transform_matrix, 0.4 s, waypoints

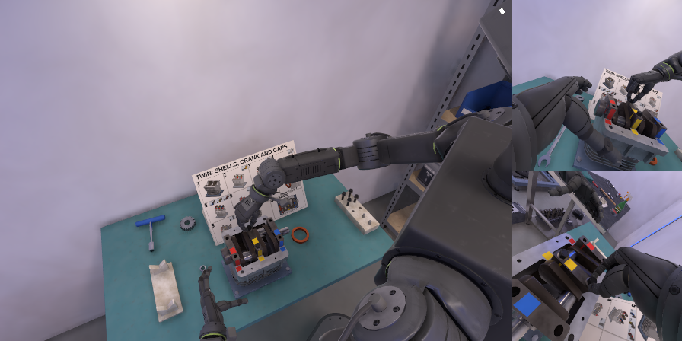R 495 35 225, 0 0 -100, 29 96 0, 2, tips 10 30 105, 15 51 105, 6 38 58, -8 34 52, -18 33 48. L 417 206 226, 13 -92 -36, -98 -7 -20, 81, tips 12 25 95, 18 -104 95, 3 -104 96, -10 -104 93, -24 -101 75. Base. Camera 138 363 976, 48 -50 -72, -75 -66 -4
right matrix: -0.956 0.292 0.002 0.495 0.292 0.956 -0.003 0.035 -0.003 -0.002 -1.000 0.225; gripper: 0.002; thumb: 0.010 0.030 0.105; index: 0.015 0.051 0.105; middle: 0.006 0.038 0.058; ring: -0.008 0.034 0.052; little: -0.018 0.033 0.048
left matrix: -0.157 -0.979 0.134 0.417 -0.374 -0.067 -0.925 0.206 0.914 -0.195 -0.356 0.226; gripper: 0.081; thumb: 0.012 0.025 0.095; index: 0.018 -0.104 0.095; middle: 0.003 -0.104 0.096; ring: -0.010 -0.104 0.093; little: -0.024 -0.101 0.075
base: 0.000 0.000 0.000

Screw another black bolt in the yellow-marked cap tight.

right matrix: -0.956 0.293 0.002 0.495 0.293 0.956 -0.003 0.035 -0.003 -0.002 -1.000 0.224; gripper: 0.008; thumb: 0.014 0.025 0.104; index: 0.013 0.055 0.105; ring: -0.008 0.034 0.051
left matrix: -0.157 -0.978 0.134 0.417 -0.375 -0.067 -0.925 0.206 0.914 -0.195 -0.356 0.226; thumb: 0.013 0.026 0.094; middle: 0.004 -0.105 0.096; little: -0.024 -0.100 0.076
